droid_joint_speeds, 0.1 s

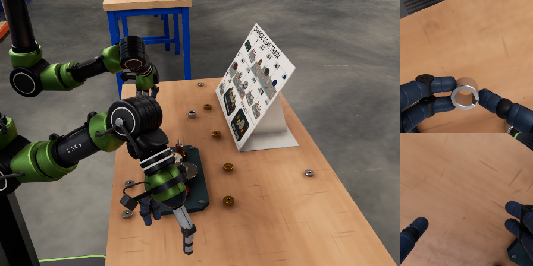R joints 20 0 122 -21 -87 -152, 453 -399 130, 0 -1 -100, -59 81 -1, 92, tips 0 -55 146, 12 54 147, -12 54 147. L joints -15 -10 121 -40 -101 -111, 404 207 68, -1 0 -100, 40 92 -1, 20, tips 0 19 129, 12 -19 131, -12 -17 131. Torso joints 715. Base. Camera 469 -949 698, 7 84 -53, 99 -10 -2

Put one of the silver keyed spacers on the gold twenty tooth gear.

[0.00, 0.00, 0.00, 0.00, 0.00, 0.00, 0.27, 0.000, 0.000, 0.000, 0.000, 0.000, 0.000, 0.000, 0.000, 0.000, -0.18, 0.10, 0.06, 0.09, 0.07, -0.33, 0.96, 0.000, 0.000, 0.000, 0.000, 0.000, 0.000, 0.000, 0.000, 0.000, 0.000, 0.000, 0.000, 0.00]
